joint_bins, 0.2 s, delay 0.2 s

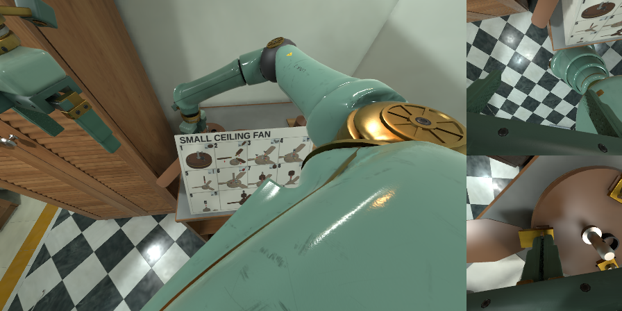R joints 91 40 -111 82 112 -78 43, 522 -266 890, 0 0 -100, 37 -93 0, 2. L joints 120 12 -89 92 154 -117 58, 404 -4 1208, 0 0 -100, -89 -46 0, 110. Torso joints 367. Base. Head -46 54. Camera 107 -53 1393, 40 -42 -81, -72 -70 0

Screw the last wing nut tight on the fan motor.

130 128 125 129 129 129 159 0 128 128 128 128 128 128 128 255 128 128 128 128 128 128
